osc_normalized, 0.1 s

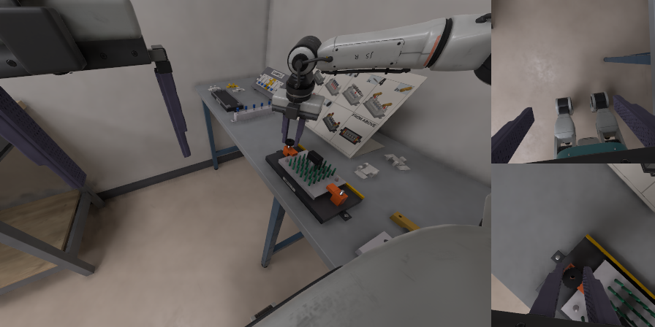R 498 -379 80, 12 -17 -98, -82 -57 0, 31. L 371 31 249, 0 0 -100, 0 -100 0, 128. Base. Head -26 43. Camera 145 -36 404, 66 -32 -68, -44 -90 0

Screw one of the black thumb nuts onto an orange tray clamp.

[0.003, 0.001, 0.001, -0.001, 0.000, 0.110, 1.00, 0.000, 0.000, 0.000, 0.000, 0.000, 0.000, -1.00, 0.000, 0.000, 0.000, 0.000, 0.000]
